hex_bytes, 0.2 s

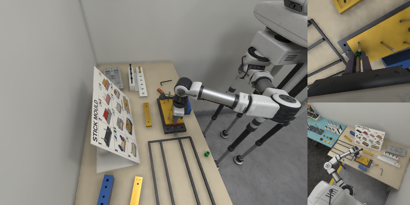R 147 639 469, 0 100 0, 10 0 99, 18. Base. Camera 1564, 4 74 67, 100 -5 0

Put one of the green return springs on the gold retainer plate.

8057FD7FE7F980E7FFFFF800800800
